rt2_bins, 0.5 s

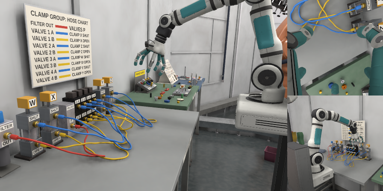R 626 -17 287, 38 7 -92, 39 -92 10, 131, tips 0 -74 147, 70 -22 147, 43 59 147, -43 59 147, -70 -23 147. Base. Camera 160 1069 393, 40 -89 -22, -91 -41 1

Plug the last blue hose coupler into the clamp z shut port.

0 113 129 136 128 128 128 0 128 118 128 138 124 128 133 136 128 122 136 128 118 125 128 128 128 128
